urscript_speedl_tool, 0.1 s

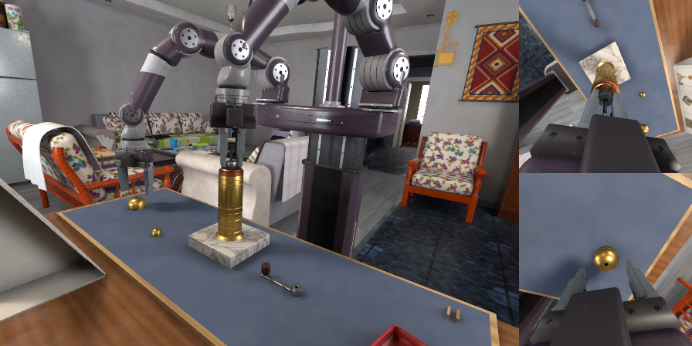R -371 268 795, 0 100 0, -99 0 14, 72. L -57 122 582, 0 100 0, -97 0 -24, 25. Base. Camera 344, 1 25 97, 100 -5 0

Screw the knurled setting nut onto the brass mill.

speedl(in_tool([0.000, 0.000, 0.000, 0.00, 0.00, 0.00]), a=5) # right
rq_move(61) # right
speedl(in_tool([0.000, 0.000, 0.000, 0.00, 0.00, 1.96]), a=5) # left
rq_move(203) # left
set_base([0.000, 0.000, 0.00])
